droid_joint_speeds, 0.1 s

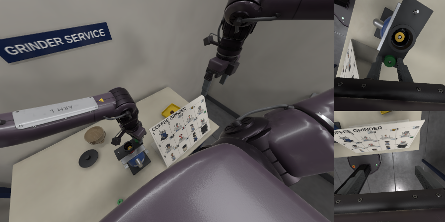R joints 28 140 -16 126 -77 47 112, 283 -427 464, 0 0 -100, 0 -100 0, 110. L joints 101 -4 -110 89 -70 11 115, 405 -86 218, 0 1 -100, 93 37 0, 32. Torso joints 805. Base. Camera 115 -51 751, 50 -39 -77, -62 -79 0

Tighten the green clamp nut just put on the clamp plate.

[0.01, -0.01, -0.01, 0.01, 0.00, -0.01, 0.00, 0.00, 0.05, -0.03, -0.08, 0.03, 0.07, 0.04, 1.97, 1.00, 0.005, 0.000, 0.000, 0.00]
